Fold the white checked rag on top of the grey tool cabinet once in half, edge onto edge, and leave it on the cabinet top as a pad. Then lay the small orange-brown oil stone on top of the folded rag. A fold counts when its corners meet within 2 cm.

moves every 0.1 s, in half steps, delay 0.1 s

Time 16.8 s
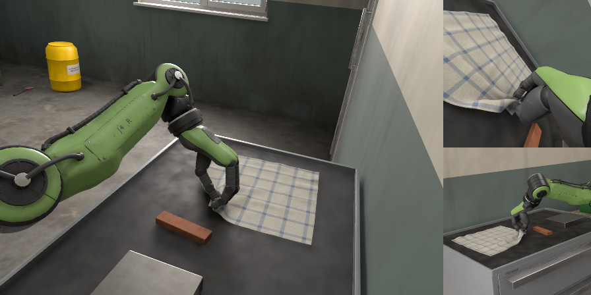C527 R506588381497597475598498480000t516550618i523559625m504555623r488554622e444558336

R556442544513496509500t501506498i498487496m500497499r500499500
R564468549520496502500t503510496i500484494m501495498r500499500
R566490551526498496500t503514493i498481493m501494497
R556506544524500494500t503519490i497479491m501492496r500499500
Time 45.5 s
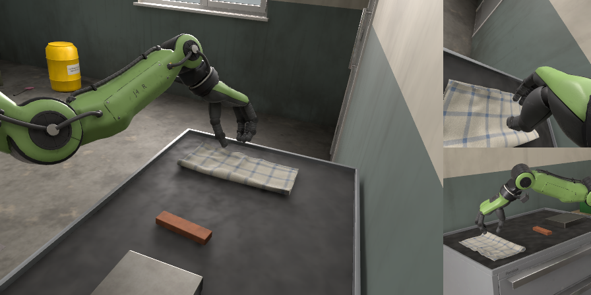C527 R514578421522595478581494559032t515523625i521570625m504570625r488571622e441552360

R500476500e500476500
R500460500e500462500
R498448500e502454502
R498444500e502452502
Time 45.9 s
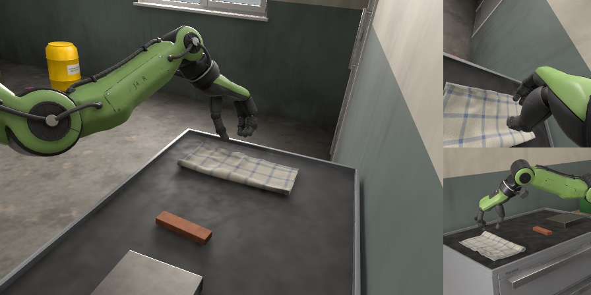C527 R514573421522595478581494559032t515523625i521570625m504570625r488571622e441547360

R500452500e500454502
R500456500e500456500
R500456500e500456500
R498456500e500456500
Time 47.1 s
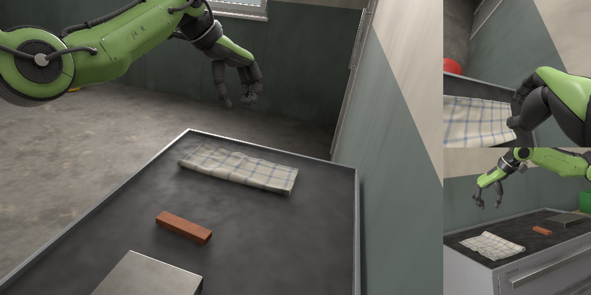C527 R514555421522595478581494559032t515523625i521570625m504570625r488571622e441529360

R495506484507498485500t500499500i500501500m500501500r500501500
R490514471512496477500
R485514459518492471500t500498500i500502500m500502500r500502500
R478518450520486468500
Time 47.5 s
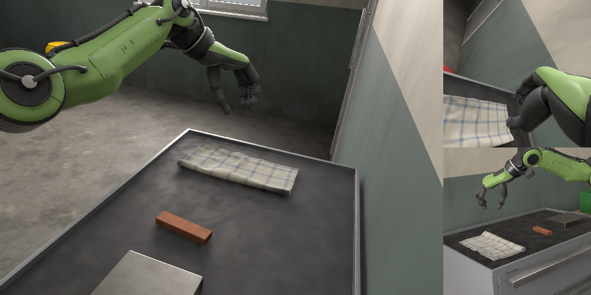C527 R513557417535593485578481560033t515523625i521571625m504571625r488571622e440535352

R474518446522482472500t500497500i500502500m500503500r500503500
R473522440522478476500t500498500i500502500m500502500r500502500
R475522438521472482500t500497500i500503500m500503500r500503500
R475522438515468491500i500502500
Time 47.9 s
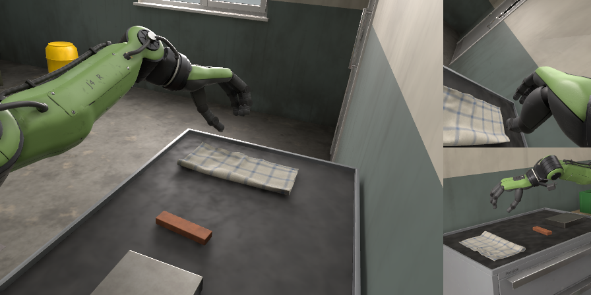C527 R509560406553585505563457565038t515520625i521573625m504574625r487574622e441539323

R479520441510464501500t500498500i500502500m500502500r500502500
R482520449505464510500
R487520459499464518500t500498500i500502500m500502500r500502500
R493520466494468523500
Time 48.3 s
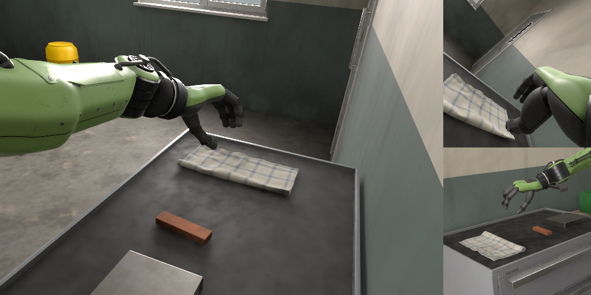C527 R505564396548585524545453576043t515518625i521576625m504576625r487576622e449518299

R496520470492470525500t500497500i500502500m500502500r500502500
R498520472490472527500
R498518470490472529500t500497500i500503500m500503500r500503500
R495518464490474531500
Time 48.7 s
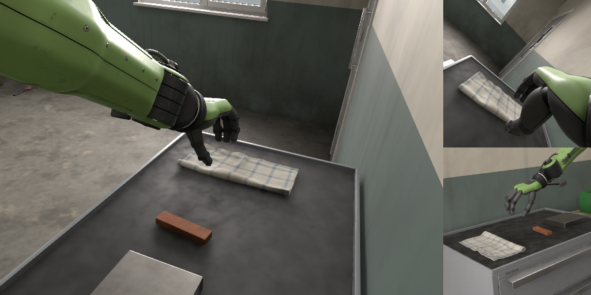C527 R503568391529592527536463586047t515516625i521578625m504578625r487578622e456497298

R491520457489478533500
R486524447487480533500
R481530439484482531500
R474540428482486529500
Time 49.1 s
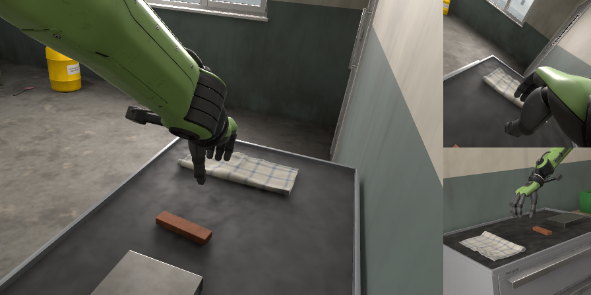C527 R501573381503597522528478593051t514514625i521580625m504580625r487581622e458488303

R468546422480490528500
R471542434482494522500
R478532452485498513500
R488518475491500507500
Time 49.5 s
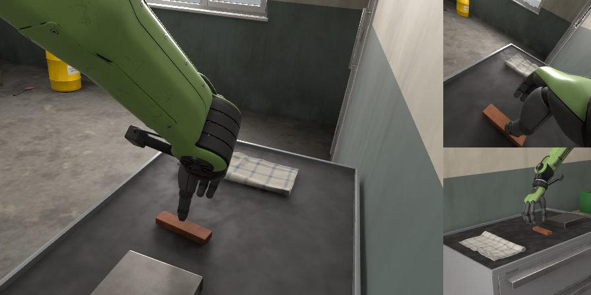C527 R494583365482598508523496597051t514514625i521580625m504580625r487581622e459487304

hold
hold
hold
hold
R498508500500502496500
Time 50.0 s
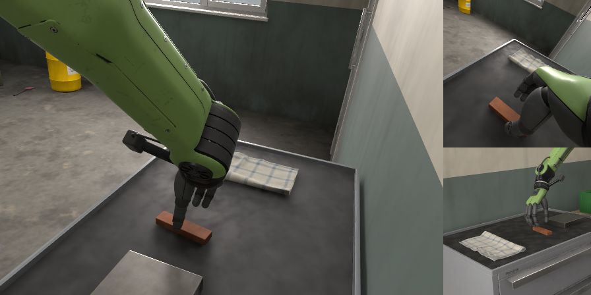C527 R493584363481598506523499597051t514514625i521580625m504580625r487581622e459487305

R498516500498508494500
R498526502495514488500
R496532502495518484500
R496528502497518486500
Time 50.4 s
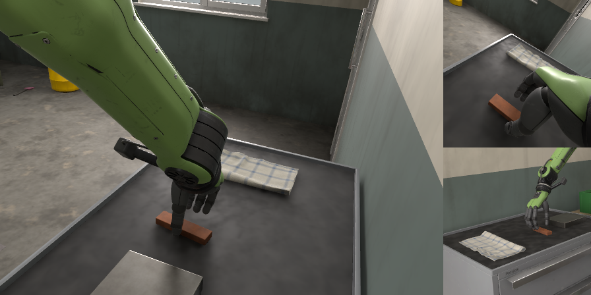C527 R493588363487599504530500595051t514514625i521580625m504580625r487581622e459487304

R498518500497516490500
R498510500
hold
R500500500500500498500
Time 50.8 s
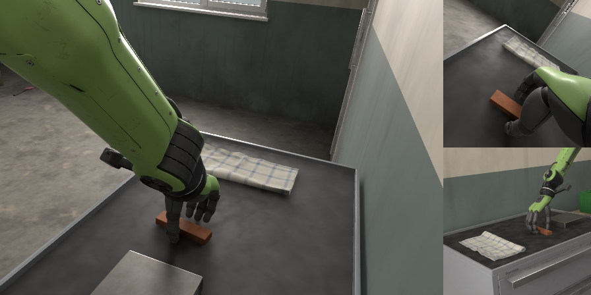C527 R492592363493600504538499592051t514514625i521580625m504580625r487581622e458489302

R500500500t501505500i500496500m500496500r500496500
Rt501506500i500495500m500495500r500495500
Ri500495500r500495500
Rt500505500i500495500m500495500r500495500
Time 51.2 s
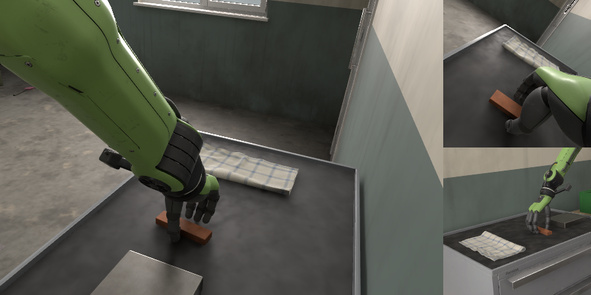C527 R493592363494600504538499592043t515518625i521576625m504577625r487577622e458489302

Rt500504500i500495500m500495500r500495500
Rt500504500i500495500m500495500r500494500
Rt500504500i500495500m500495500r500494500
Rt500504500i500495500m500495500r500494500
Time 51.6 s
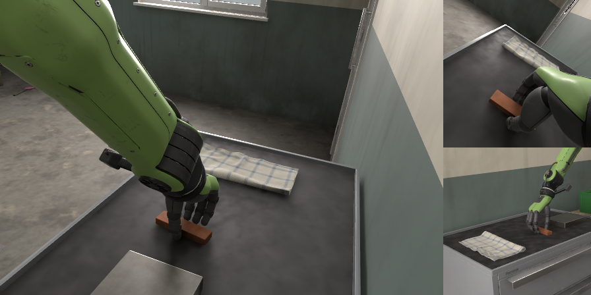C527 R493592363494600504538499592033t515523625i521570625m504571625r487570622e458489302

Rt500505500i500495500m500495500r500494500
Rt500505500i500495500m500495500r500494500
Rt500505500i500495500m500495500r500494500
Rt499500500i501500500m500495500r500494500
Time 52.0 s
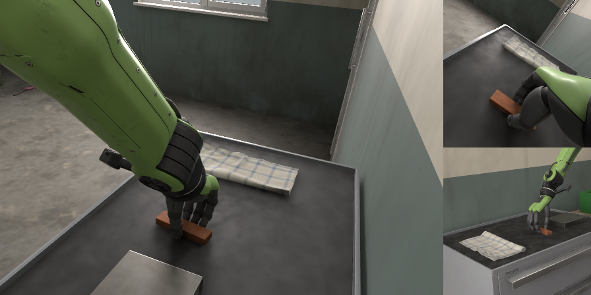C527 R493592363494600504538499592023t515527625i521565626m504565625r487563622e458489302

Ri500501499m500495500r500497500
Rt500505499i500497499m500499500
Rt501514497i499493499r500498499
Rt501520495i499489498m500498499r500497499
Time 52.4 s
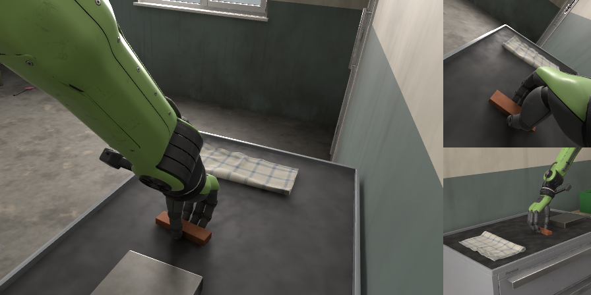C527 R493592363494600503538499592022t515526625i521564625m504562625r487560622e458489302

R498498500t501521494i500489497m500497498
R500492500502494504500i500488497m500495498
R502484502503488510500r501496499
R504470502503480516500
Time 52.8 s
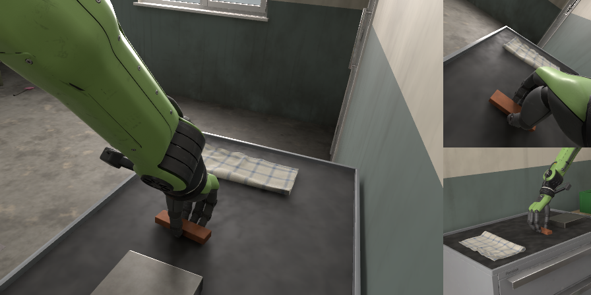C527 R492591363492600504536499593020t516528625i521564626m504562625r487560622e458489302

R502458500505474518500i499488496
R502456500505476516500
R500462500505484514500
R500478498503492508500
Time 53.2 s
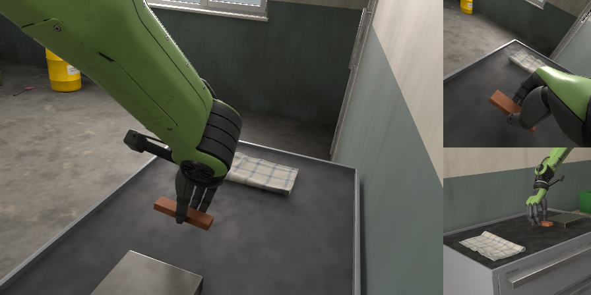C527 R493583363480598505520499598020t516528625i521563626m504562625r488560622e459487305

hold
hold
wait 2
R505488514506506500500
R514476531512512497500
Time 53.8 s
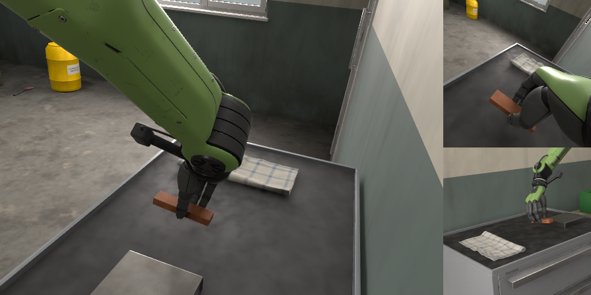C527 R493581363477597506518498598020t516528625i521563626m504562625r488560622e459486306

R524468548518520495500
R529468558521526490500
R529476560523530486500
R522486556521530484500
